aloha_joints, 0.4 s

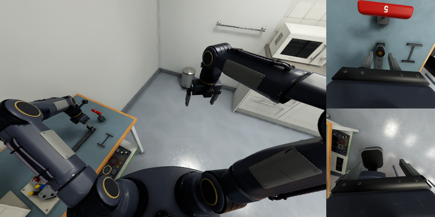R joints -3 7 13 97 -21 83 20, 395 -206 370, 0 0 -100, 0 -100 0, 110. L joints 32 44 1 74 -23 53 -49, 498 486 89, 0 0 -100, -49 -87 0, 44. Torso joints 586. Base. Camera 49 -5 774, 62 -5 -78, -8 -100 0
[0.565, 0.773, 0.025, 1.291, -0.396, 0.923, -0.851, 0.40, -0.060, 0.124, 0.226, 1.687, -0.366, 1.446, 0.353, 1.00, 0.586, 0.000, 0.000, 0.000]

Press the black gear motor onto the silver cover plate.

[0.573, 0.811, 0.020, 1.284, -0.400, 0.891, -0.850, 0.40, -0.060, 0.124, 0.226, 1.686, -0.366, 1.446, 0.353, 1.00, 0.586, 0.000, 0.000, 0.000]
